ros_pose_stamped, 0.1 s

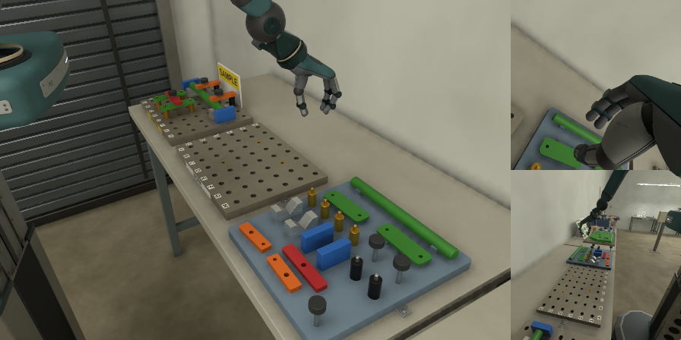R 650 78 1136, 0 0 -100, 99 11 0, 33, tips 15 23 124, 24 71 125, 7 71 125. Base. Camera 370 -730 1529, 14 83 -54, 98 -20 -6
pose: {position: {x: 0.6503, y: 0.0783, z: 1.1362}, orientation: {x: -0.668, y: -0.744, z: 0.001, w: 0.000}}
gripper: {position: 0.0329}
thumb: {thumb_x: 0.0153, thumb_y: 0.0227, thumb_z: 0.1242}
index: {index_x: 0.0237, index_y: 0.0708, index_z: 0.1253}
middle: {middle_x: 0.0066, middle_y: 0.0705, middle_z: 0.1253}
base: {forward: 0.0000, left: 0.0000, turn_left: 0.000}

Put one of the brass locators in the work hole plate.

pose: {position: {x: 0.6505, y: 0.0784, z: 1.1147}, orientation: {x: -0.669, y: -0.744, z: 0.001, w: 0.000}}
thumb: {thumb_x: 0.0154, thumb_y: 0.0226, thumb_z: 0.1242}
index: {index_x: 0.0237, index_y: 0.0710, index_z: 0.1257}
middle: {middle_x: 0.0066, middle_y: 0.0699, middle_z: 0.1253}
